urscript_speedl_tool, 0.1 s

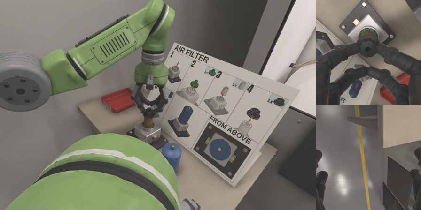R 48 340 90, 27 94 21, 73 -34 59, 126, tips 18 -74 147, 18 74 147, -18 74 147, -18 -74 147. L 1 332 456, 0 100 0, -100 0 5, 19, tips 19 17 146, 18 -18 147, -18 -6 142, -18 5 142. Base. Camera 1338, 5 58 81, 100 -8 0

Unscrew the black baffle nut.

speedl(in_tool([0.000, 0.000, 0.000, 0.00, 0.00, 0.00]), a=5) # right
rq_move(0) # right
set_thumb([0.000, 0.000, 0.000]) # right
set_index([0.000, 0.000, 0.000]) # right
set_middle([0.000, 0.000, 0.000]) # right
set_ring([0.000, 0.000, 0.000]) # right
speedl(in_tool([0.003, 0.037, -0.002, 0.01, -0.01, -2.06]), a=5) # left
rq_move(246) # left
set_thumb([0.000, 0.000, 0.000]) # left
set_index([0.000, 0.000, 0.000]) # left
set_middle([0.000, 0.000, 0.000]) # left
set_ring([0.000, 0.000, 0.000]) # left
set_base([0.000, 0.000, 0.00])
